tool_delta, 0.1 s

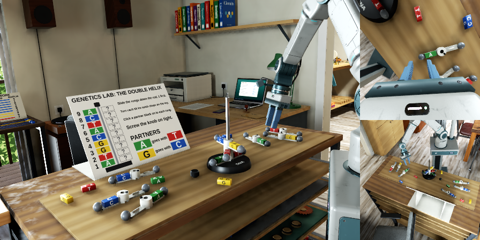R 339 303 1172, -26 96 -5, -20 0 98, 36. Camera 401, -1 22 98, 100 6 0

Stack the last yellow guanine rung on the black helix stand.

R448518497487499544500
